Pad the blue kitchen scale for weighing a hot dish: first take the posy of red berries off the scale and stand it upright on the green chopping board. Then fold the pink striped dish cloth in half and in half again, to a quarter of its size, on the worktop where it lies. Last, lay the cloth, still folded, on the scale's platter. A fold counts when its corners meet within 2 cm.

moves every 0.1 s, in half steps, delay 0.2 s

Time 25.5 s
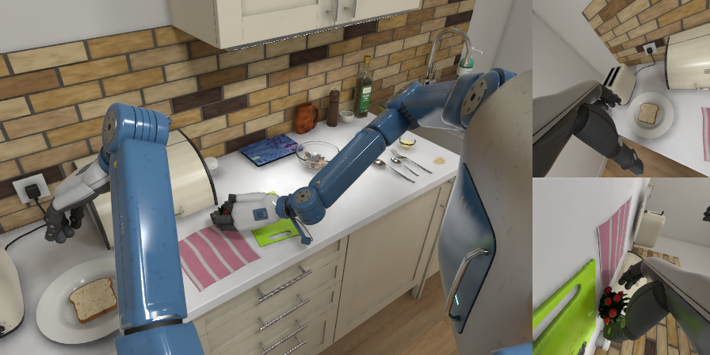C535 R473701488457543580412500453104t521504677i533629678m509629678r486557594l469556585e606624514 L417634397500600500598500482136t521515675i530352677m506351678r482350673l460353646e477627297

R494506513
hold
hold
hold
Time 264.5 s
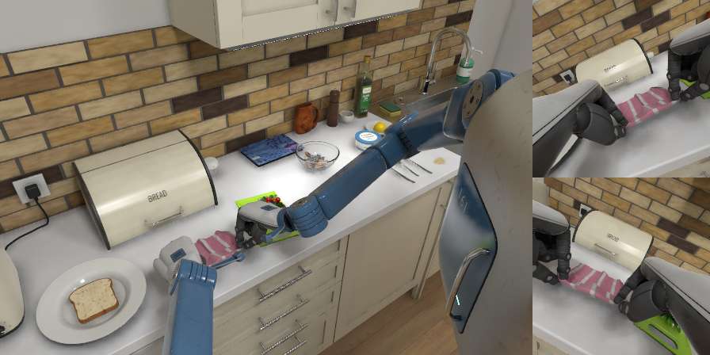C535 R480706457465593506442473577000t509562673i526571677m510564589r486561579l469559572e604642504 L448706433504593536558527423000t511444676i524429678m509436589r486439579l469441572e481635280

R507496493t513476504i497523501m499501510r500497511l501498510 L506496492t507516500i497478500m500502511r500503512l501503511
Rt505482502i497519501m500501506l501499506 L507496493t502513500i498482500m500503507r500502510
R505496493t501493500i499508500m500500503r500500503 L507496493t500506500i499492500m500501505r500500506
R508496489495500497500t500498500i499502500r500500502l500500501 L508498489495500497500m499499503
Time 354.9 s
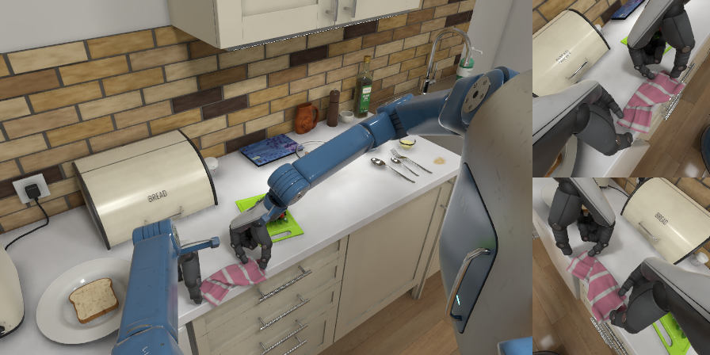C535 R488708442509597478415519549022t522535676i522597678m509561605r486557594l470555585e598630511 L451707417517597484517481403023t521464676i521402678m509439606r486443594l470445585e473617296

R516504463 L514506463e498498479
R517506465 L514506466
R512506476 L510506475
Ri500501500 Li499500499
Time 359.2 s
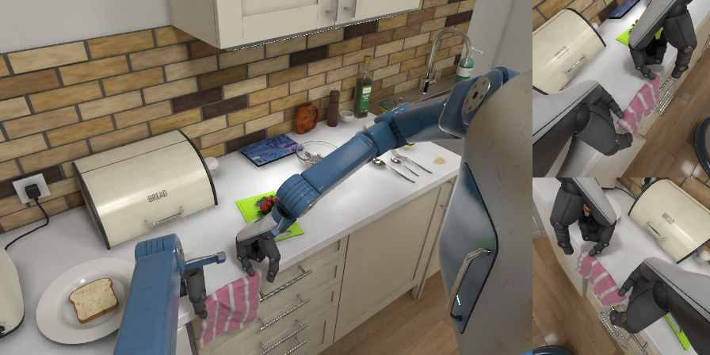C535 R493708431509597478415519549022t522535676i522597678m509561605r486557594l470555585e597636507 L455707407517597483517480403022t521464676i521403678m509438606r486443594l470445585e472617283

hold
hold
hold
Ri499502500
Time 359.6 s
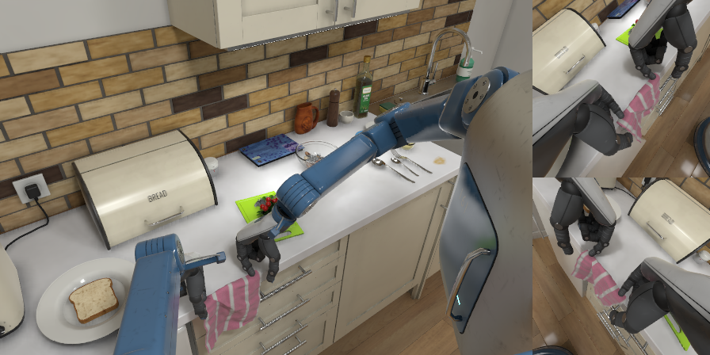C535 R493707431509597478415519549022t522535676i522596678m509561605r486557594l470555585e597636507 L455707407517597483517480403022t521464676i521403678m509438606r486443594l470445585e472616283

hold
Li499499500
hold
hold
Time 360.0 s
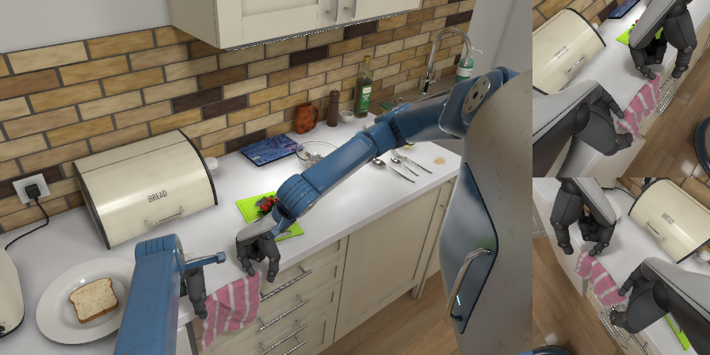C535 R493708431509597478415519549022t522535676i521597678m509561605r486557594l470555585e597636507 L455707407517597483517480403022t521464676i521403678m509438606r486443594l470445585e472617283

hold
Ri500502500 Li499498501
hold
Ri500503501
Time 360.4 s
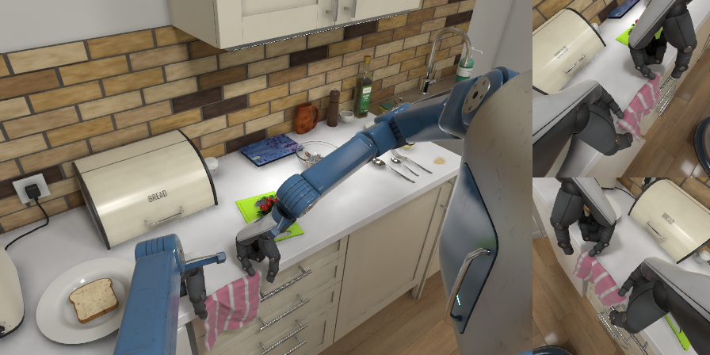C535 R493708431509597478415519549022t522535676i521597678m509561605r486557594l470555585e597636507 L455707407517597483517480403022t521464676i521403678m509438606r486443594l470445585e472617283

hold
hold
hold
Ri499502500
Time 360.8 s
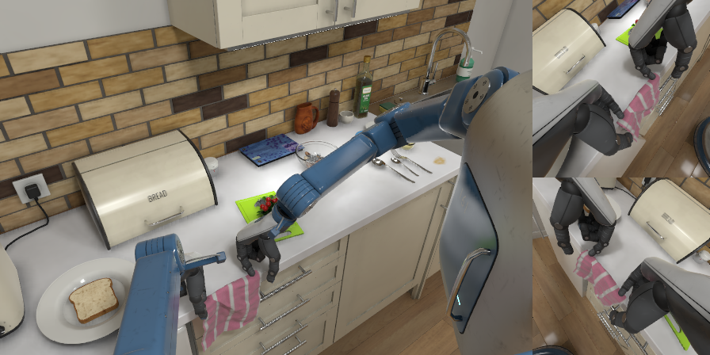C535 R493708431510597478415519549023t522535676i522597678m509561605r486557594l470555585e597636507 L456707407517597483517480403022t521464676i521403678m509439606r486443594l470445585e472616283

Li500497500
hold
hold
L503504495
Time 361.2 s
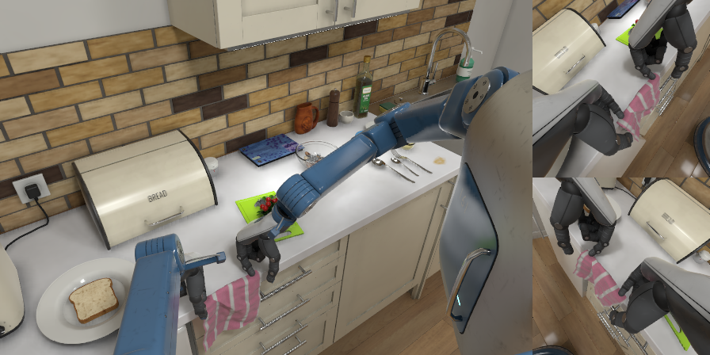C535 R493708431510597478415519549023t522535676i521597678m509561605r486557594l470555585e597636507 L455707407517597483517480403022t521464676i521403678m509439606r486443594l470445585e472617283

Ri499503501
R502504501 L501504498
R496504509 L497504508
R491504520 L492504514
R488504528 L489504519
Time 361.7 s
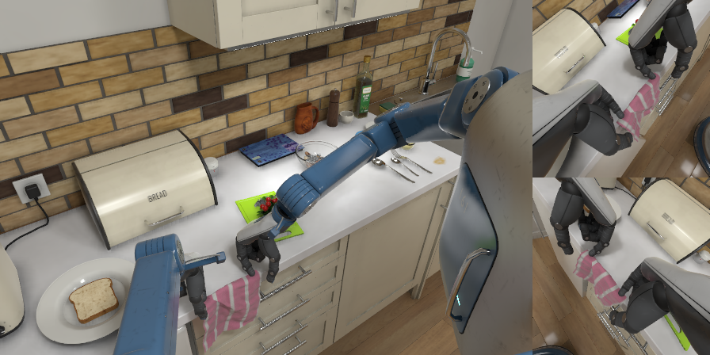C535 R493708431510597478415519549022t522535676i521597678m509561605r486557594l470555585e597636507 L455707407517597483517480403022t521464676i522403678m509438606r486443594l470445585e472616284

R487504530 L488504521
R487504530i499505501 L488504521i498496501
R488502528i499506501 L488504521
R486502527 L488502521i498495501
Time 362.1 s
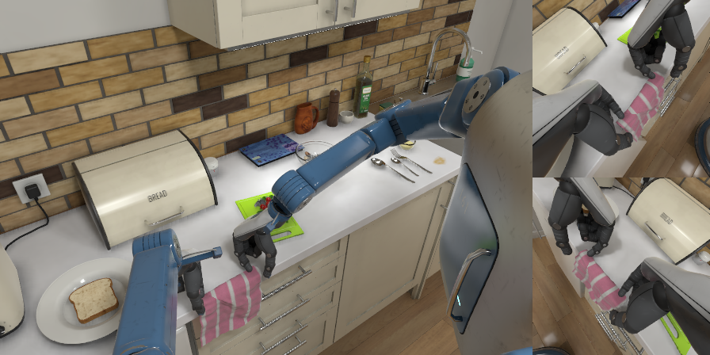C535 R490708435510597478415520549022t522535676i521595678m509561605r486557594l470555585e597634509 L453707411518597483517480403022t521464676i522404677m509438606r486443594l470445585e472617288

R485504528i499506501 L488504521i498494501
R485502528i499506501e493488507 L487504518
R487502530i499507501 L489504519
R485502528 L486504520i499494501
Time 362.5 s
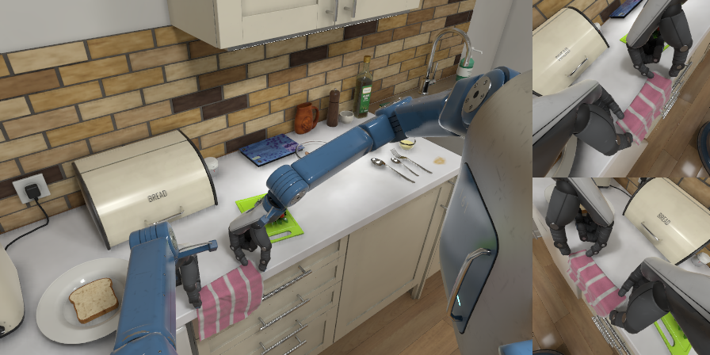C535 R487708441510597478415520549022t522535676i521595678m509561605r486557594l470555585e597631510 L450707416518597483517480404021t521464676i521404678m509439605r486443594l470445585e473617294

R488504528 L488504521i499493502
R488504528i499506501 L488504521e506496541
R487502530 L489504519
R486502527i499507501 L488506521i499493501
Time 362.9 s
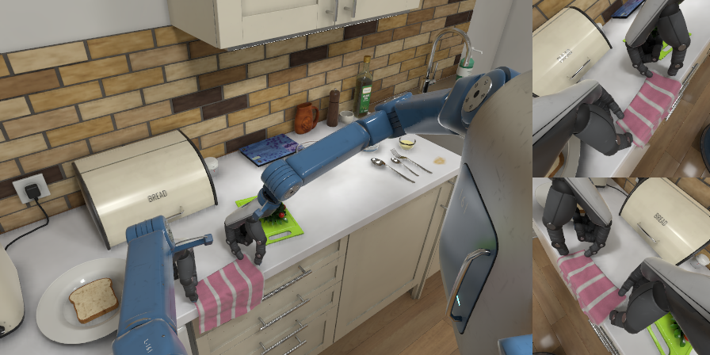C535 R484708447510597478415520549022t522535676i522596678m509561605r486557594l470555585e596629511 L448707420518597483517480403022t521464676i521404678m509439605r486443594l470445585e474618300

R485504528 L489506519
R486504527 L488506521
R486502527 L487506518
R489502526 L487506518
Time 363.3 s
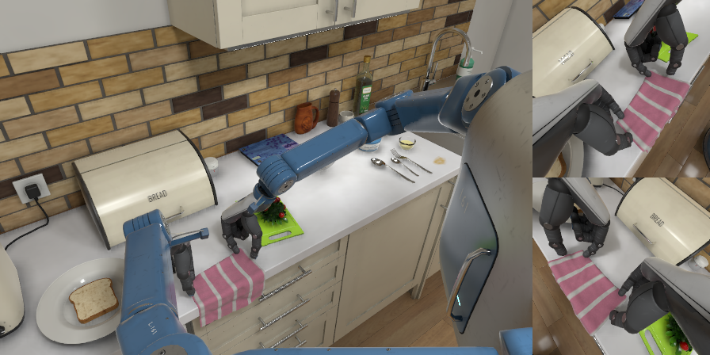C535 R481708453510597478415520549023t522535676i522597678m509561605r486557594l470555585e596627512 L445707425518597483516480403022t521464676i522404678m509439605r486443594l470445585e475617306

R489502522 L490506515
R494504513i499505501 Li498492500
Ri498505501
Ri498505501
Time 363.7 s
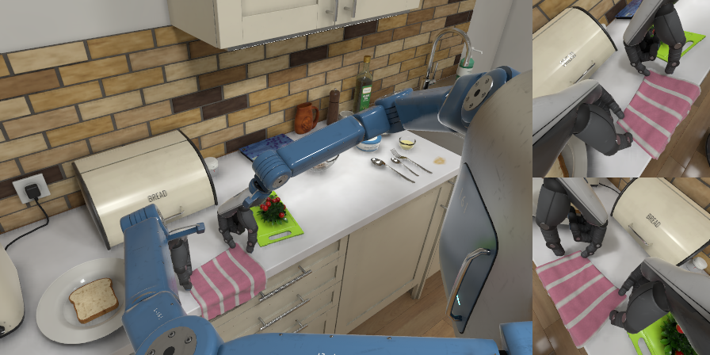C535 R478708458510597478415520549023t522535676i522598678m509561605r486557594l470555585e596626513 L442707429518597483517480403022t521464676i522404678m509439605r486443594l470445585e476617312

L502504497
R504504498i499504501
Li498494501
hold
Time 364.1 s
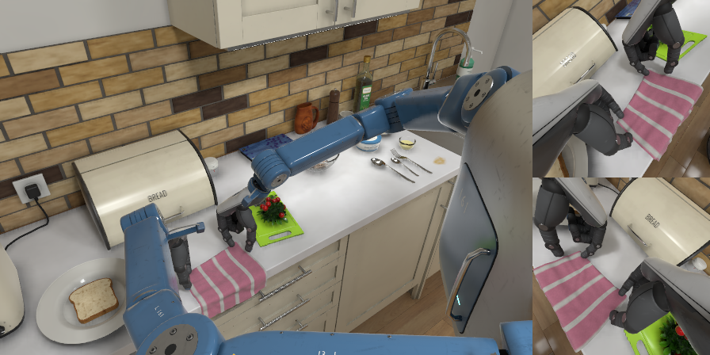C535 R477708459510597478415520549023t522535676i521598678m509561605r486557594l470555585e596626513 L442707430518597483517480403023t521464676i521402678m509438606r486443594l470445585e476617312

hold
Ri499503500
Li499494502
hold
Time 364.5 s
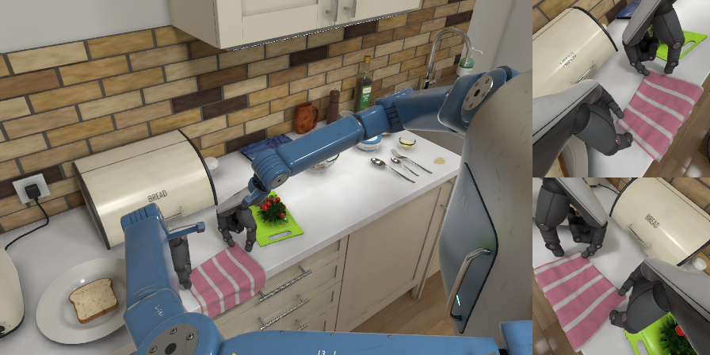C535 R477708459510597478415520549023t522535676i521598679m509561605r486557594l470555585e596626513 L442707430518597483517480403023t521464676i521402678m509438606r486443594l470445585e476617313

hold
Li499495501
Ri500503500
Ri500502500
R500502503 L498506499
R496502509 L494506508
R490502518 L490506515
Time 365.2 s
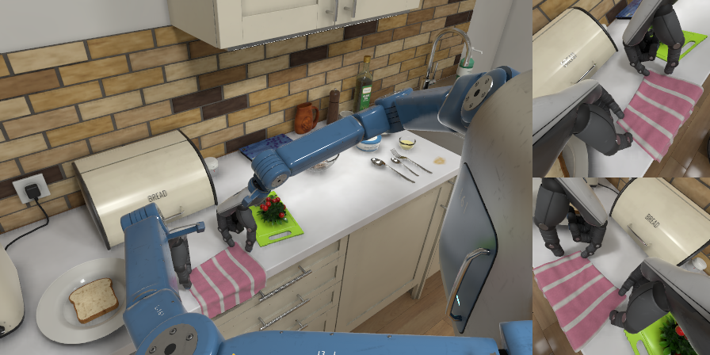C535 R477708459510597478415520549023t522535676i521598678m509561605r486557594l470555585e596626513 L442707430518597483517480403022t521464676i521403679m509439605r486443594l470445585e476617312

R488502521 L487506518
R487502522i499503501 L487506518
R488500521 L487506518i498494500
R486500520 L487506518
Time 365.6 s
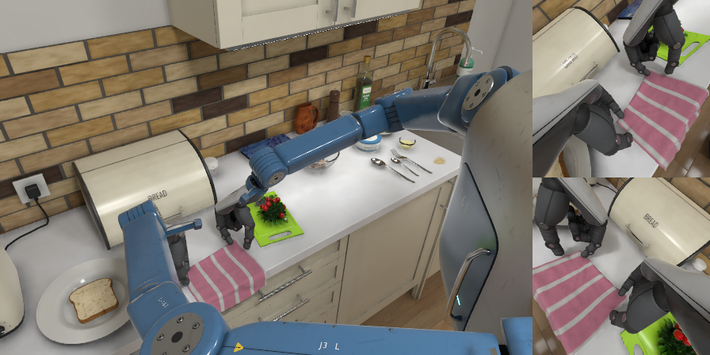C535 R476708462510597478415520549022t522535676i522597678m509561605r486557594l470555585e595625513 L440707433518597483517480403022t521464676i521403679m509439605r486443594l470445585e478617318

R488502521 L489506516
R488502521 L489504516
R488502521 L489504516
R488502521 L487504518
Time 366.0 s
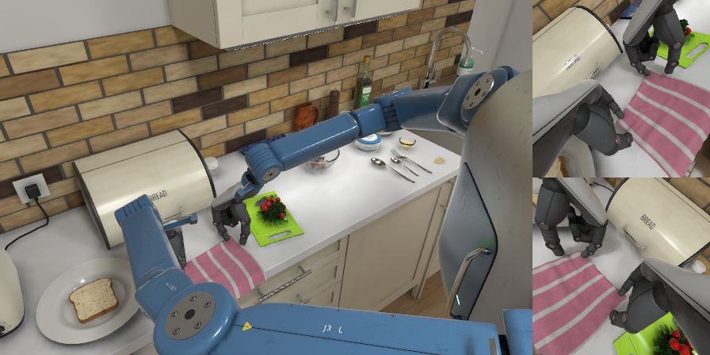C535 R473708466511597478415520549022t522535676i521597678m509561605r486557594l470555585e594625513 L437707437518597483516480403022t521464676i521403678m509438606r486443594l470445585e481617325

R488502521 L487504518i499494501
R488502521 L487504518
R487500518 L489504516
R491500513i499504501 L493504510
